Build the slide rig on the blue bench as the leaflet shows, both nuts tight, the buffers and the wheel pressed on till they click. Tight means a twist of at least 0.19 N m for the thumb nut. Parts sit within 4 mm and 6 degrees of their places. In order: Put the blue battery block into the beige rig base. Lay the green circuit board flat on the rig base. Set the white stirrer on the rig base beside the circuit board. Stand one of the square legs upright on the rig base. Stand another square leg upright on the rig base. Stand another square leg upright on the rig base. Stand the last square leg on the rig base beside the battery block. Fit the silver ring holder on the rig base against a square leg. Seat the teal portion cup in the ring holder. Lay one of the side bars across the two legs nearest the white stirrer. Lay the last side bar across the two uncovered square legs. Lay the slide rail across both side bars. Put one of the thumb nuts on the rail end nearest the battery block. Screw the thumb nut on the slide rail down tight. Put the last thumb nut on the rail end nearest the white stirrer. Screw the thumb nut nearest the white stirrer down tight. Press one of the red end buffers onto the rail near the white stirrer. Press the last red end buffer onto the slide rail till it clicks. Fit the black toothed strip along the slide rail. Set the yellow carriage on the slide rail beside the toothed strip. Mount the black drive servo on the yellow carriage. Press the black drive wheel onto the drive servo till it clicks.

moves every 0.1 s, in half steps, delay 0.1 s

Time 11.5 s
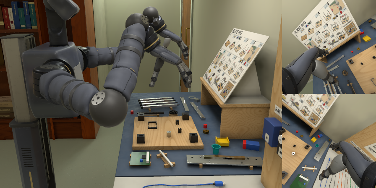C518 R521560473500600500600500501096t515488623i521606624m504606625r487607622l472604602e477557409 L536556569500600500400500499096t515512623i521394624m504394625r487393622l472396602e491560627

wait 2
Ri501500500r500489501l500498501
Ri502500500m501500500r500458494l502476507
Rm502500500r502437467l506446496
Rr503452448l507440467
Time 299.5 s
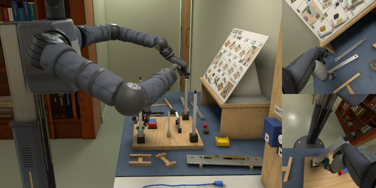C518 R495611509494599490416500555017t515524624i515569625m506544574r490540566l478539560e489560433 L551595615500600500400500501035t515488624i515419625m507456574r490460566l479461560e458532657

hold
Rt500498501i500503501
Rt500490502i499512502
Rt500478501i500524501
Rt500470498i500527498
Rt501474497i501522496
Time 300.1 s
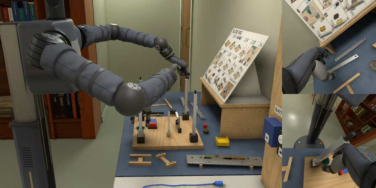C518 R495611509494599490416500555051t515503626i515593627m506544574r490540566l478539560e489560433 L551595615500600500400500501035t515488624i515419625m507456574r490460566l479461560e458532657

hold
hold
Rt500499500
Ri500501500
Rt500501500i500499501
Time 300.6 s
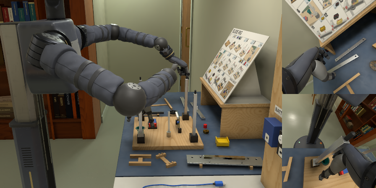C518 R495611509494599490417500555072t515487623i515605624m506544574r490540566l478539560e489560433 L551595615500600500400500501035t515488624i515419625m507456574r490460566l479461560e458532657

Rt500509501i500484501
Rt500514502i500483500
Rt500514501
Ri500490487
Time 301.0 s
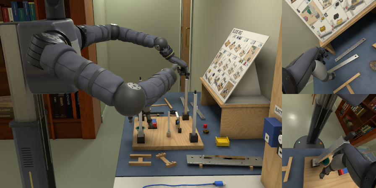C518 R495611509494599490417500555054t515498625i515589624m506544574r490540566l478539560e489560433 L551595615500600500400500501035t515488624i515419625m507456574r490460566l479461560e458532657

Ri501488483
Rt500501497i501490487
Rt500506492i500498495
Rt500511483i500497499
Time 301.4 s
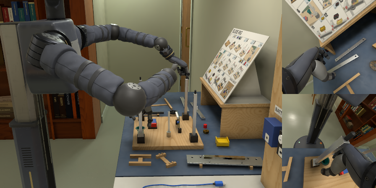C518 R495611509494599490417500555039t516505623i516576608m506544574r490540566l478539560e489560433 L551595615500600500400500501035t515488624i515419625m507456574r490460566l479461560e458532657

Rt500510485
Rt500508492i500499500
Rt499499503i500497499m500500499r500500499l500500499
Rt500501499i500499500m501500500r500501500l501500500
hold
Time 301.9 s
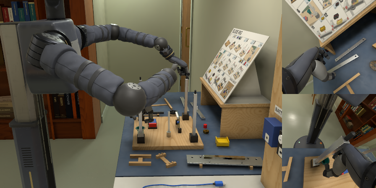C518 R495611509494599490417500555026t516517609i517573607m506544574r490540566l479539559e489560433 L551595615500600500400500501035t515488624i515419625m507456574r490460566l479461560e458532657

Rt501501496i500501500r500500501
Rt501502498i500501500
hold
Rm499500500
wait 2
R500502500i500499500
R500506500t499501500i500498500m500500498r500500498l500500499
